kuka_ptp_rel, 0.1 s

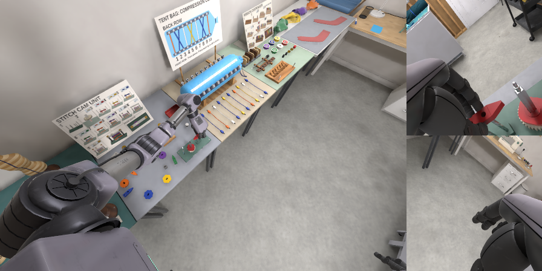R joints -8 59 125 41 -69 32, 455 -425 311, 0 0 -100, 100 0 0, 96, tips 15 -12 123, 26 105 124, 5 106 125, -16 106 122, -40 102 103. L joints 27 23 63 58 -100 -99, 484 363 110, 0 -3 -100, 6 100 -3, 13, tips 15 -31 124, 22 -59 125, 5 -58 125, -12 -43 56, -28 -39 51. Torso joints 785. Base. Head 45 62. Camera 205 45 899, 33 33 -88, 71 -71 0

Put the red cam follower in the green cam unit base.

R: PTP_REL {A1 0.05, A2 -0.06, A3 -0.01, A4 -0.01, A5 -0.05, A6 -0.04}
L: PTP_REL {A1 0.38, A2 -0.19, A3 -1.04, A4 -0.34, A5 0.34, A6 -0.62}
L: GRIP(0.2)
